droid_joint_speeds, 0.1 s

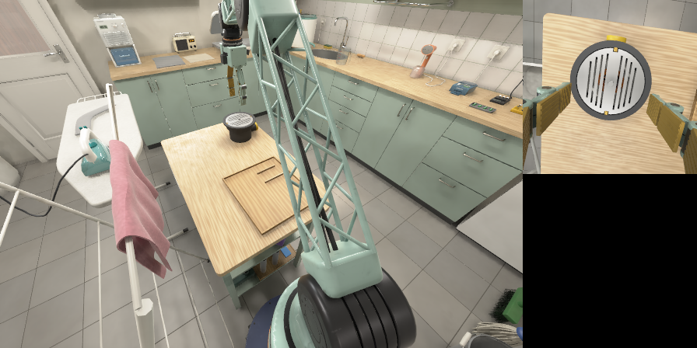R joints 15 50 55 0 75 75, 989 -262 250, 0 0 -100, -100 1 0, 120. Torso joints 55. Camera 49 167 687, 60 -37 -71, -53 -85 0

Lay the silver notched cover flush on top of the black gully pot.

done
